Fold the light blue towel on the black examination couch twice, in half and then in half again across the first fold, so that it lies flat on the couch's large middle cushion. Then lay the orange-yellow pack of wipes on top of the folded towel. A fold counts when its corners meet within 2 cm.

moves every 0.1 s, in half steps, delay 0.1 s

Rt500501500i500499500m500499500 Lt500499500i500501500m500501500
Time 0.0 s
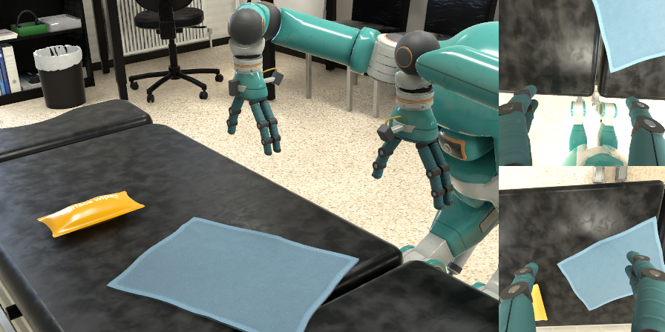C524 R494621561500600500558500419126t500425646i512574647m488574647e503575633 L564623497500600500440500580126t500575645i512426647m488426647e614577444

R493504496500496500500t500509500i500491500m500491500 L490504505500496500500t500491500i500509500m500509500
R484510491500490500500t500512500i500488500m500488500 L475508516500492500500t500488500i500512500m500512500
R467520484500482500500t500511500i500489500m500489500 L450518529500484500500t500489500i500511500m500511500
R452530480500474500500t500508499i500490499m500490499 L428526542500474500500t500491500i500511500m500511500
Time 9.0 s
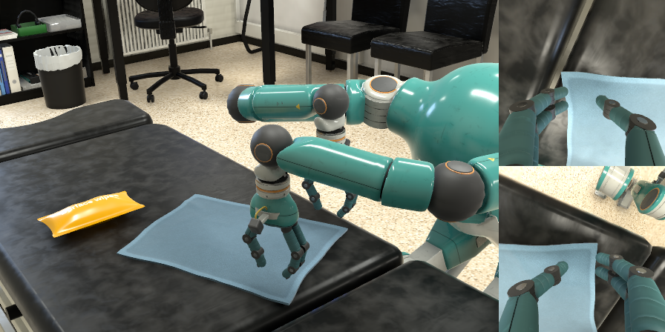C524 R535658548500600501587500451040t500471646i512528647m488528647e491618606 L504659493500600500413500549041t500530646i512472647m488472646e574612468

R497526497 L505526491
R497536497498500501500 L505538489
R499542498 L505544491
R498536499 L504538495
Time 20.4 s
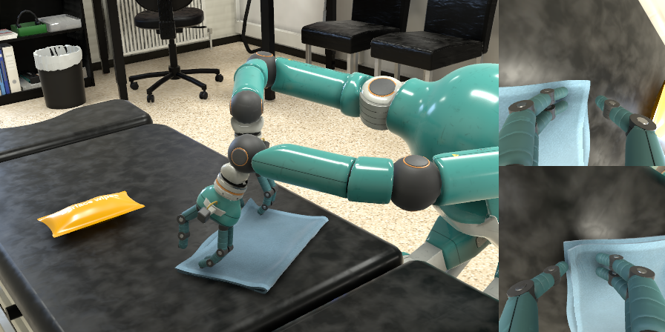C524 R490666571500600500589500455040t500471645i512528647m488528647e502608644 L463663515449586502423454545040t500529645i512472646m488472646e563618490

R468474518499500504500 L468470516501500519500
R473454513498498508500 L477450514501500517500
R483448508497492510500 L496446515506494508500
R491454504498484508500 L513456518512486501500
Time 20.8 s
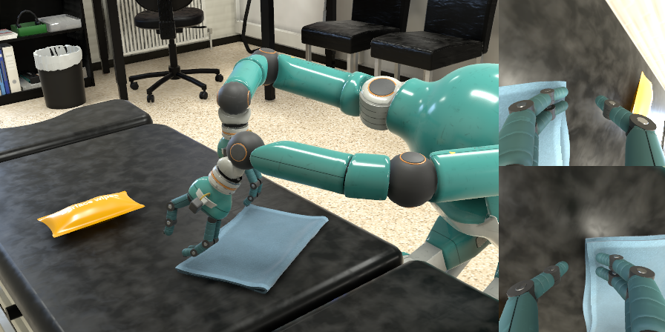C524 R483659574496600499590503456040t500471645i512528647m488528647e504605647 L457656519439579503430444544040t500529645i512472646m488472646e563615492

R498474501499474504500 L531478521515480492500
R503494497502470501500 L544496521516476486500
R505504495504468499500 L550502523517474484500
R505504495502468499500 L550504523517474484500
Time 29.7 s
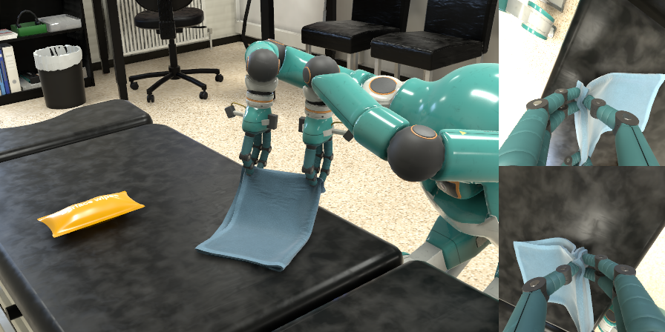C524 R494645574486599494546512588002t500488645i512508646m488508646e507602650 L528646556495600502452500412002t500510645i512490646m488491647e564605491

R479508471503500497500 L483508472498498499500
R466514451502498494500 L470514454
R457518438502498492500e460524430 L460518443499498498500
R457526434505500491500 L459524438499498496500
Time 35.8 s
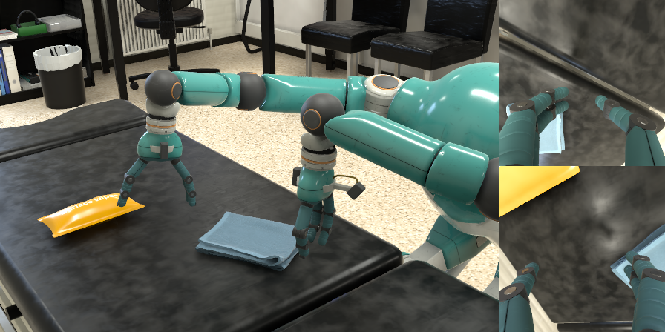C524 R441646544485598487596518521126t500425645i512574646m488574646e492611609 L523644485490599495454491412039t500529646i512473647m488473647e592604449

R442496544480556503500 L537484459498500506500
R441502546479556500500 L536486462
R440502543477556500500 L533488466498500501500
R442506544477556500500 L530490467497500503500
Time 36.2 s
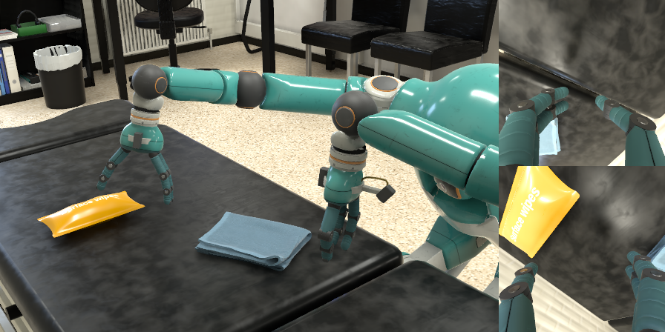C524 R427645554477595480595518476126t500425645i512574646m488574646e492612615 L531641476486599494454488412039t500529646i512473647m488473647e602602443

R444508544477554500500e501500519 L527490470499500504500
R441508546476554497500 L525490472499500504500
R442508544474552497500 L525490472
R447510539476546497500 L522490473499500502500
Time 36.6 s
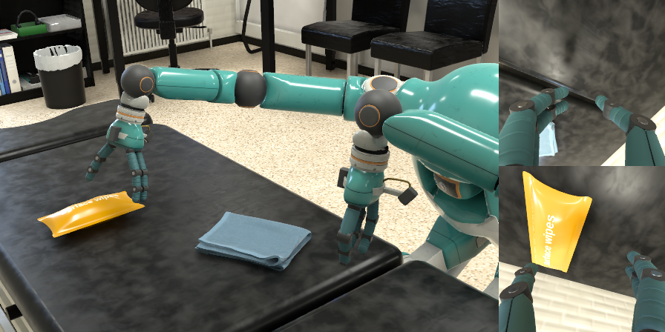C524 R414647563469592474577508437126t500425645i512574646m488574646e492613618 L537638470483598492455486412039t500529646i512473647m488473647e610602439

R455508533480540496500 L521492479499500502500
R471506523486528498500 L515494485
R482504513490516499500 L507498491498500501500
L503500497
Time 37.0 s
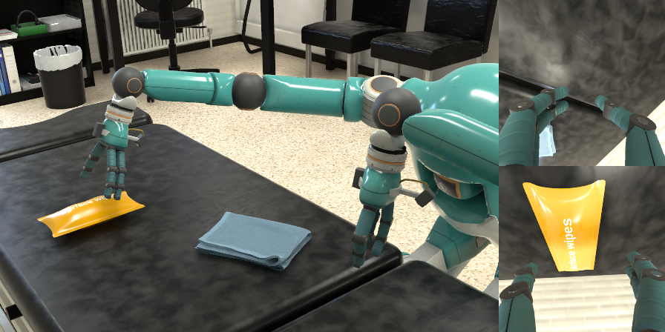C524 R406648569464589470559496419126t500425645i512574646m488574646e492614617 L541637466482598492455485412039t500529646i512473647m488473647e615602438

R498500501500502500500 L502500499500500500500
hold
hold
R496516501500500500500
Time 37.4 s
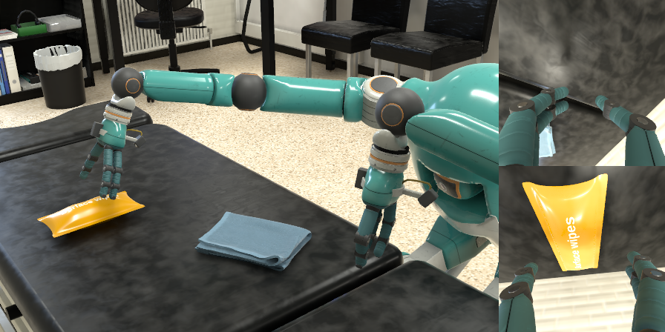C524 R405648570464588470557495418126t500425645i512574646m488574646e492614617 L541637465482598492455484412039t500529646i512473647m488473647e615602437

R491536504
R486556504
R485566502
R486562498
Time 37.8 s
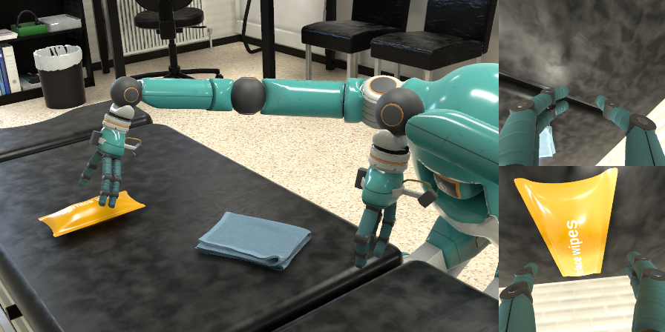C524 R403657571464588470557495418126t500425645i512574646m488574646e492619615 L541637465482598492455484412039t500529646i512473647m488473647e615602437

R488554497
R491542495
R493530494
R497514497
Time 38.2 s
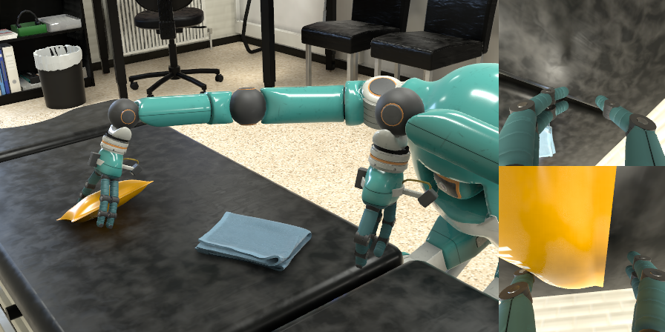C524 R400668570464588470557495418126t500424645i512574646m488574646e492623612 L541637465482598492455484412039t500529646i512473647m488473647e615602437

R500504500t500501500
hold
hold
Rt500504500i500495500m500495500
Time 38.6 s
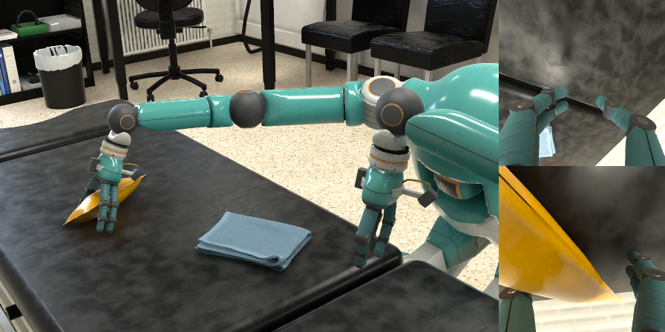C524 R400669570464588470557495418126t500425645i512574646m488574646e492623612 L541637465482598492455484412039t500529646i512473647m488473647e615602437

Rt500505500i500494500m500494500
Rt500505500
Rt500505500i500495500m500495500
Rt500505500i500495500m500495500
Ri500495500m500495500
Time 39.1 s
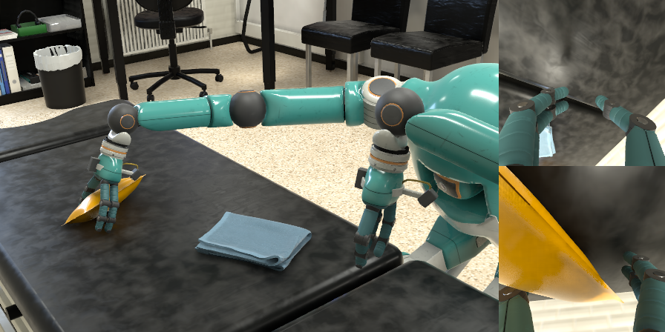C524 R400669570464588470557496418119t500430645i512567647m488566647e492623612 L541637465482598492455484412039t500529646i512473647m488473647e615602437

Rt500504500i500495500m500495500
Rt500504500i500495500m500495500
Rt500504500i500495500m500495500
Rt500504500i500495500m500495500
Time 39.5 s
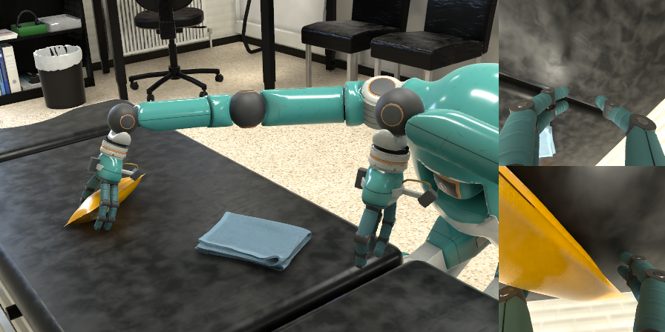C524 R400669570464588470557495418109t500435645i512561647m488560647e492623612 L541637465482598492455484412039t500529646i512473647m488473647e615602437

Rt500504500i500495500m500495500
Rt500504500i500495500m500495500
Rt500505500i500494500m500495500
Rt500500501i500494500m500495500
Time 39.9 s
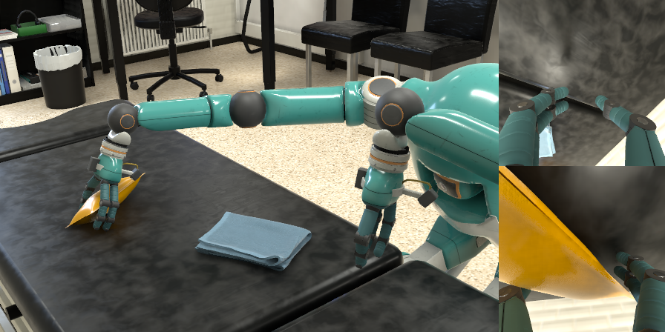C524 R400669570464588470557495418100t500439645i512556646m488555646e492623612 L541637465482598492455484412039t500529646i512473647m488473647e615602437

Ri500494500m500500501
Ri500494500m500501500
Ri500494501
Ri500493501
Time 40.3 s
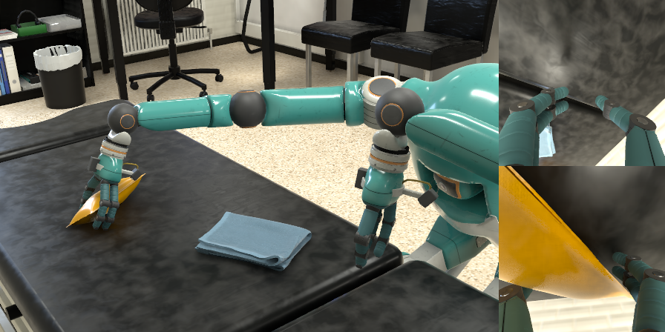C524 R400669569464588470557495418097t500438646i512551646m488554647e492623612 L541637465482598492455484412039t500529646i512473647m488473647e615602437

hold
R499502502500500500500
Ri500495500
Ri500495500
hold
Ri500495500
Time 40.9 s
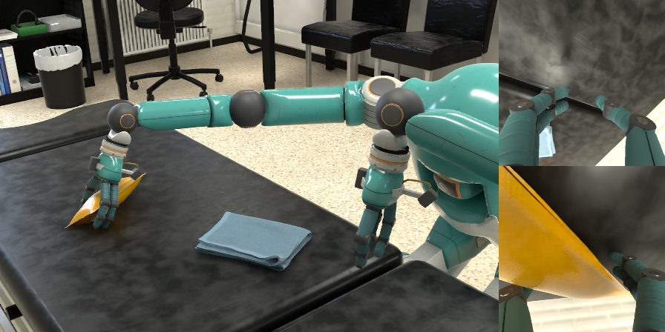C524 R400669570464588470557495418095t500438646i512546646m488554646e492623612 L541637465482598492455484412039t500529646i512473647m488473647e615602437

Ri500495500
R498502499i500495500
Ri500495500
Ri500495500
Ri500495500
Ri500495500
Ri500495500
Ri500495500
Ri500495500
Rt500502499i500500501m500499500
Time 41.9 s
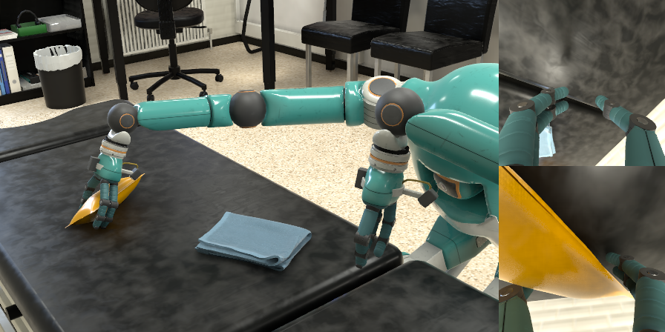C524 R400669570464588470557495418093t500438646i512541646m488554646e492623611 L541637465482598492455484412039t500529646i512473647m488473647e615602437

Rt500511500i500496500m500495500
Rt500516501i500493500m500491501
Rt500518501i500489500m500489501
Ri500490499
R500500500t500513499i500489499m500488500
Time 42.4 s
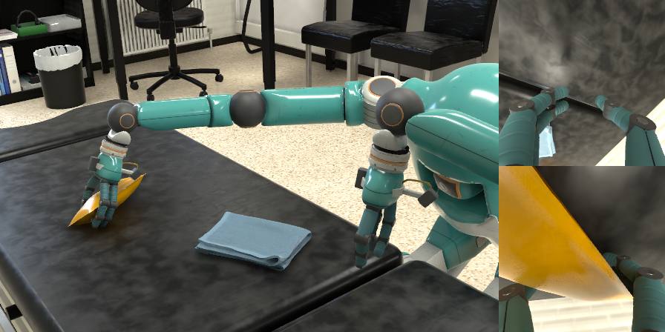C524 R400669569464588470557495418073t500451646i512535646m488547647e492623612 L541637465482598492455484412039t500529646i512473647m488473647e615602437

R502488501t500511499i500489499m500489500 L498500499
R507470498t500512498i500493499m500489499
R517450492498504499500t500512499i500493499m500490499
R529438487498508499500t500512498i500492499m500489498e504468537
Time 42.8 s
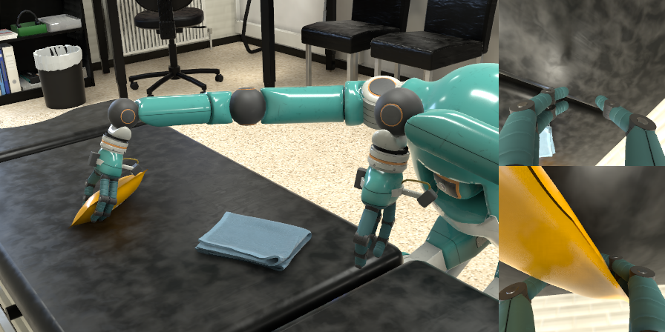C524 R402663569464588470556495417054t500461645i512525645m488537646e492621614 L541637465482598492455484412039t500529646i512473647m488473647e615602437

R549438481498516499500t500511499i500491499m500489499
R569448476499524498500t500511499i500489499m500490499
R585468470499530498500t500512498i500489498
R593484464501532498500t500512498i500488497
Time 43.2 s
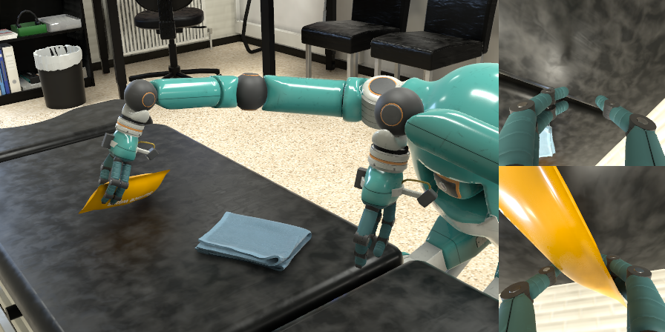C524 R416652564459588476541495409045t500464645i512522646m488530646e494615626 L541637465482598492455484412039t500529646i512473647m488473647e615602437

R596494463500532500500t500513498i500488497m500494500
R596496461498532499500i500488497
R596498461499532498500i500488497
R596498461499530498500
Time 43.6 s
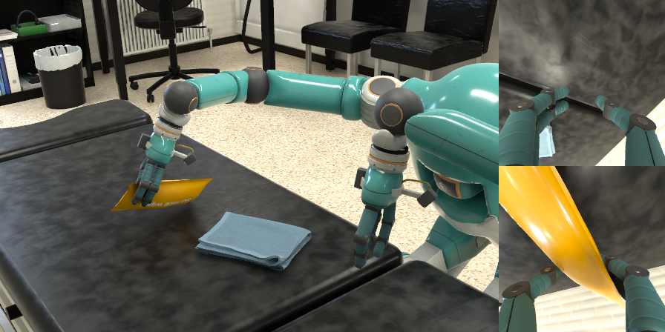C524 R437651557455588487518495402042t500466645i512521646m488528646e495614630 L541637465482598492455484412039t500529646i512473647m488473647e615602437

R596500461499530498500
R596498463499532498500e491498466
R596498463500532500500e488498453
R596498463500532500500e487506442
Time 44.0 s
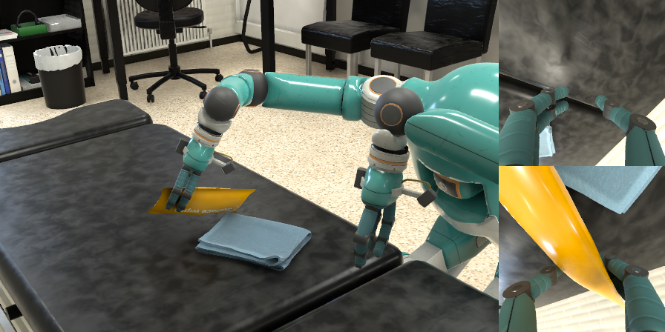C524 R458651549453588498495495400041t500466645i512521646m488527646e493614623 L541637465482598492455484412039t500529646i512473647m488473647e615602437

R596502463499532498500e489500437
R594502462499532498500t500512498i500487496m500494499e493478436
R594508462501532498500e498466429
R594514462500532500500e501466425
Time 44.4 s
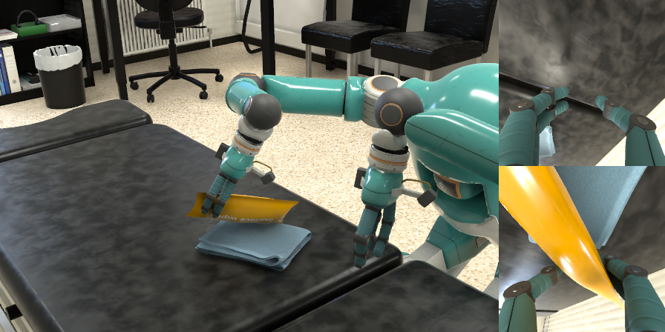C524 R479652541454588509472495404040t500467645i512520646m488527646e492611608 L541637465482598492455484412039t500529646i512473647m488473647e615602437

R582524467498528499500e505468433
R565530475498524499500e508470444
R539530486498514499500e505486466
R516528494499506498500e501498488
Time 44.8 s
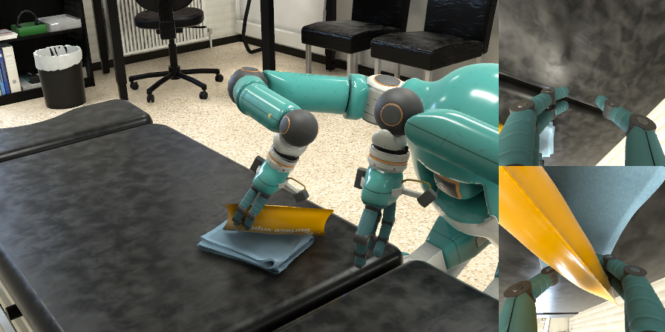C524 R493658536455588516457494410039t500467645i512519646m488527647e493605596 L541637465482598492455484412039t500529646i512473647m488473647e615602437

R502520499e501500498
L500500500
R500504500
hold
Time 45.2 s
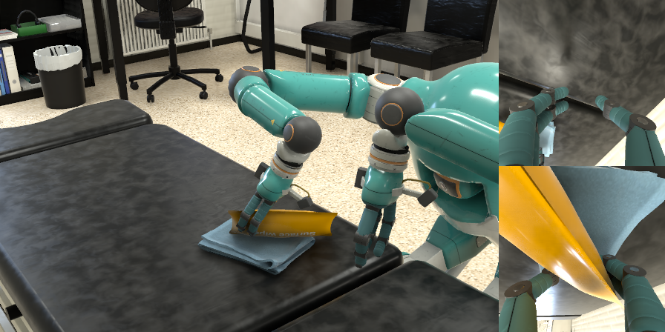C524 R493660536457589516456495410037t500468645i512518646m488527646e493605596 L541637465482598492455484412039t500529646i512473647m488473647e615602437

hold
R500496500499500498500
R498488499500500494500e502482507
R496482499498500491500e504476507
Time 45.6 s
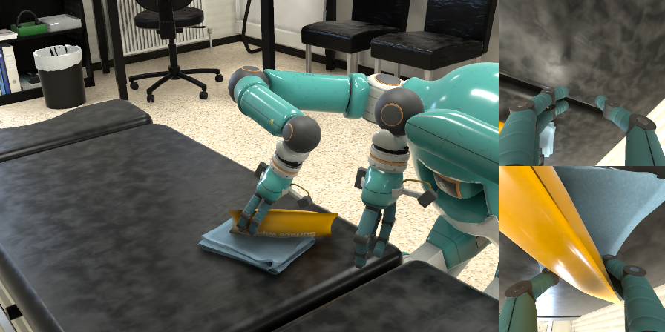C524 R494659536459590517456497410037t500468645i512518646m488526646e494603596 L541637465482598492455484412039t500529646i512473647m488473647e615602437

R498476499499500489500e503478511
R498478501498500491500t500512498i500487496m500495499e502488507
R498482501498500493500e503490505 Le502494501
R500490500499500496500
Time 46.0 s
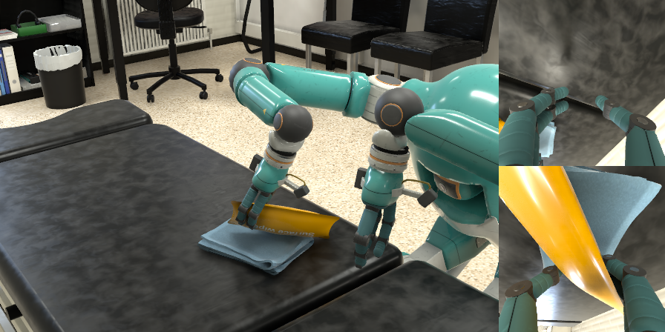C524 R493655536465592516456499410035t500469645i512518646m488524646e494600598 L541637465482598492455484412039t500529646i512473647m488473647e615602437

R500494500
R500500500
Ri500486495
hold
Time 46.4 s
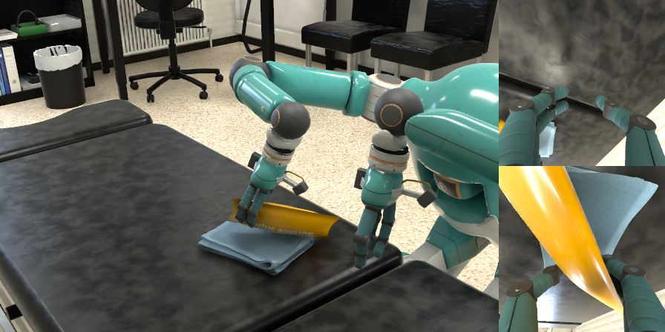C524 R493654536465592516456499410034t500469646i512518646m488523646e494599598 L541637465482598492455484412039t500529646i512473647m488473647e615601437

R497498503500504500500
R490498505500506500500
R487498509501508498500
R487496511501510498500
R487496511500512500500
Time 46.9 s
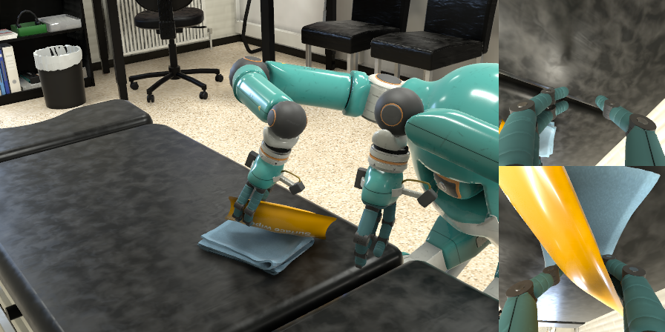C524 R491654537467593518452500413034t500469646i512518646m488523646e494600599 L541637465482598492455484412039t500529646i512473647m488473647e615601437

R485498510500510500500
R484498512500510500500i500486495m500499500
R486496513500510500500e499490510
R487496511500510500500e505482510
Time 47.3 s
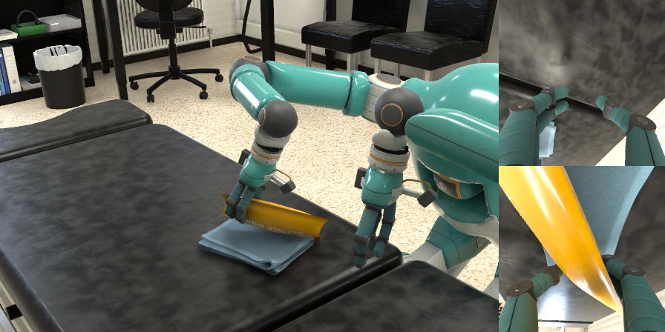C524 R488654540468592521445500417034t500469646i512518646m488523646e494599601 L541637465482598492455484412039t500529646i512473647m488473647e615601437

R487498509498510499500e504484507
R485502508498510499500
R485506508500510500500
R487512509500508500500
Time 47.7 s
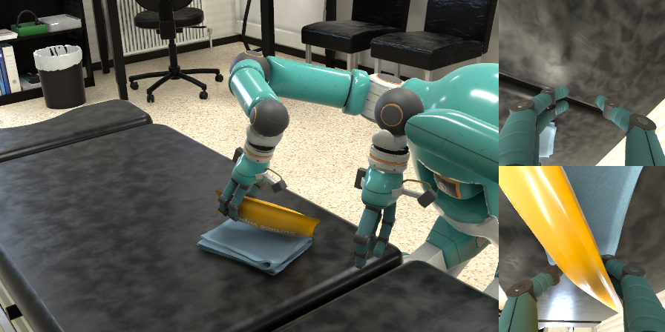C524 R485654542470593523439499421034t500469646i512517646m488523646e494598602 L541637465482598492455484412039t500529646i512473647m488473647e615601437

R490516507500506500500
R490516505500506500500
R493514504499504502500
R495508503499502502500
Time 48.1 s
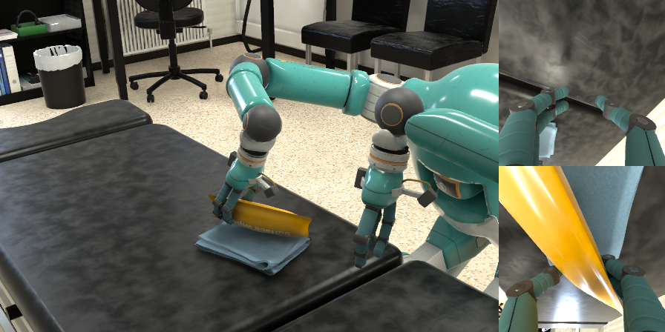C524 R483657543471593525435500424034t500469646i512517646m488524646e494599603 L541637465482598492455484412039t500529646i512473647m488473647e615601437

R498504501
hold
hold
Rt500509498i500488496
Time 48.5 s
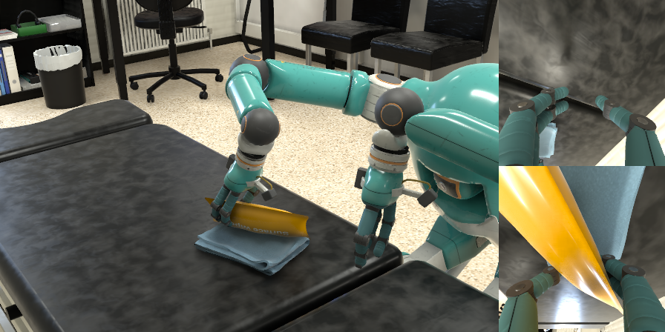C524 R482658544471592525434500425034t500469646i512517646m488524646e494600603 L541637465482598492455484412039t500529646i512473647m488473647e615601437

Rt500503500i500496499m500499500
Rt500499500i500501500m500501500
Rt500498500i500502500m500502500
Rt500497500i500503500m500504500
Rt500496500i500504500m500504500
Rt500489500i500520500m500513500
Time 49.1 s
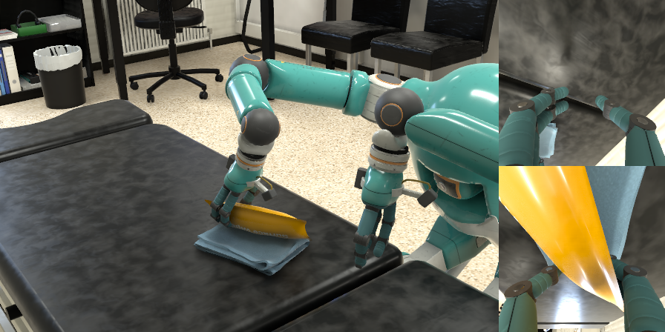C524 R482658544471592525434499425041t500466646i512520646m488527647e494600603 L541637465482598492455484412039t500529646i512473647m488473647e615601437

Rt500479499i500528500m500523499
Rt500472498i500531500m500533498
Rt500469498i500529500m500539495
Rt500487500i500520500m500528497
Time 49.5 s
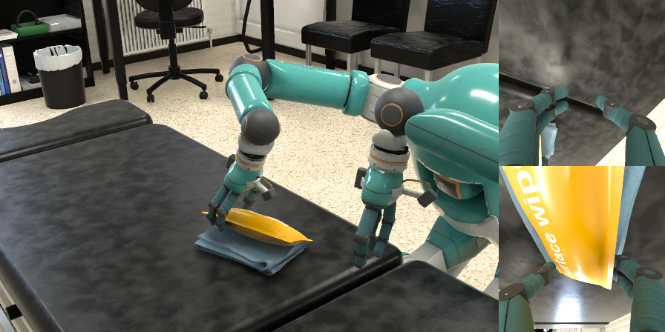C524 R482658544471592525434499425091t500443645i512548647m488553646e494600603 L541637465482598492455484412039t500529646i512473647m488473647e615601437

Rm500508500
Rm500494502
hold
Rt500501500
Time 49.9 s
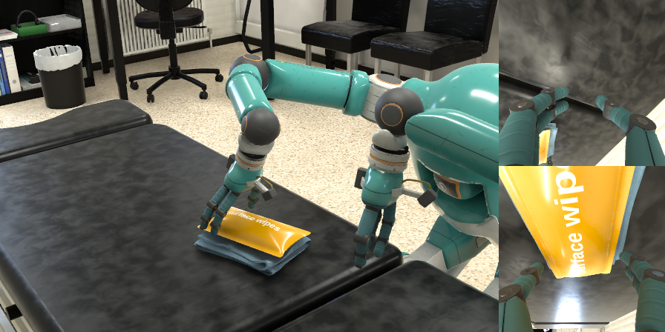C524 R482658544471592525434499425114t500434646i512563647m488568645e494600603 L541637465482598492455484412039t500529646i512473647m488473647e615601437

R499502496
R497502489
R496502484
R495502482
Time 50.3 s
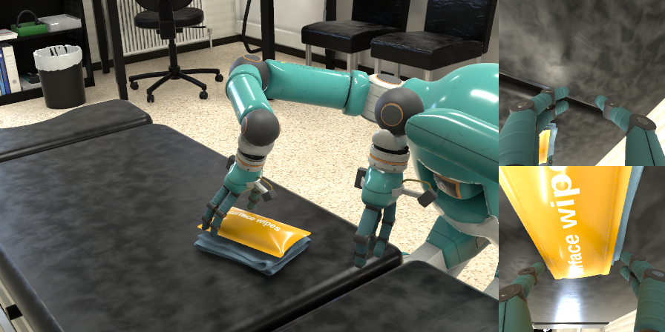C524 R482658542471592525434499425112t500435646i512564647m488565646e494600601 L541637465482598492455484412039t500529646i512473647m488473647e615601437

R495502482
R495502482
R494504484
R495504482
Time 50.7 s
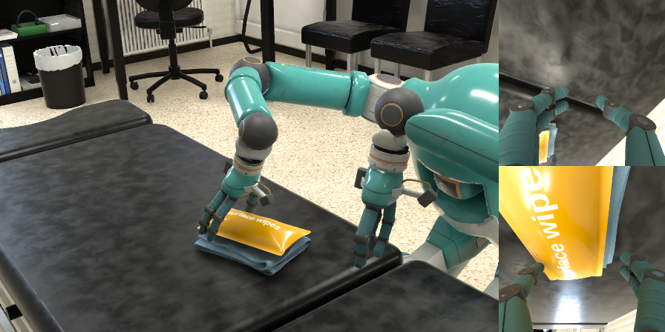C524 R481659538471592525434500425113t500434645i512564647m488565646e494601597 L541637465482598492455484412039t500529646i512473647m488473647e615601437

R496504484
R496502486t500502501
R496502491t500503501
hold
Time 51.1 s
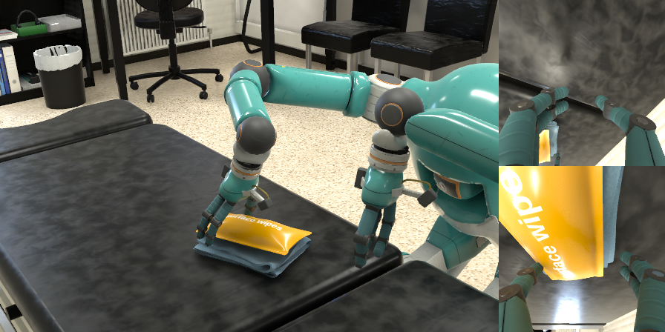C524 R480659535471592525434500425114t500433645i512564647m488565646e494601594 L541637465482598492455484412039t500529646i512473647m488473647e615601437

hold
Rt500503500
R500498500t500499501i500504500m500503501
R502486501t500494501i500510499m500507501
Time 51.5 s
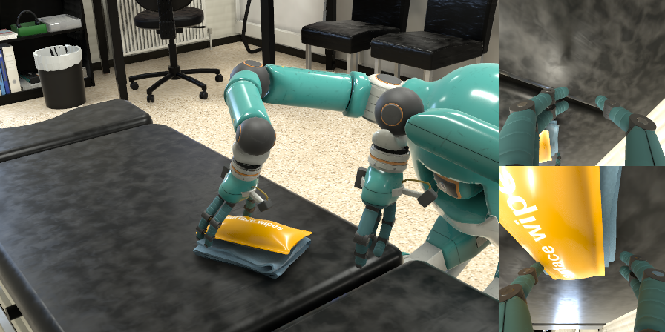C524 R480659535471592525434500425113t500434645i512564647m488565646e494601594 L541637465482598492455484412039t500529646i512473647m488473647e615601437

R506468500t500493502m500508501
R511450499t500492500m500506500
R511434497t500496499i500502500e510466495
R511418491e513458489
